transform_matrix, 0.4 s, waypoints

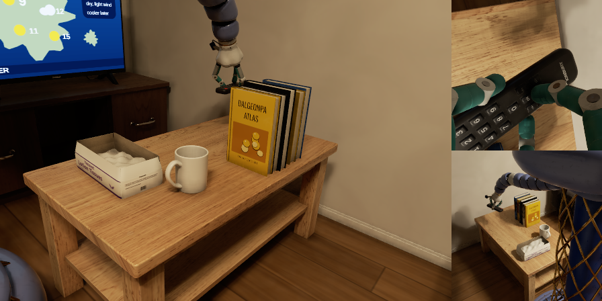R 997 -47 173, 42 13 -90, 70 -68 22, 37, tips 0 -33 146, 12 7 141, -28 16 147. Camera 79 -783 401, 72 58 -38, 65 -76 5
matrix: 0.582 0.698 0.417 0.997 0.721 -0.680 0.132 -0.047 0.376 0.224 -0.899 0.173; gripper: 0.037; thumb: 0.000 -0.033 0.146; index: 0.012 0.007 0.141; middle: -0.028 0.016 0.147

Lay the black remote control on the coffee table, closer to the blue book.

matrix: 0.582 0.698 0.417 0.998 0.721 -0.680 0.132 -0.047 0.376 0.224 -0.899 0.077; gripper: 0.021; thumb: 0.000 -0.020 0.143; middle: -0.014 0.000 0.140
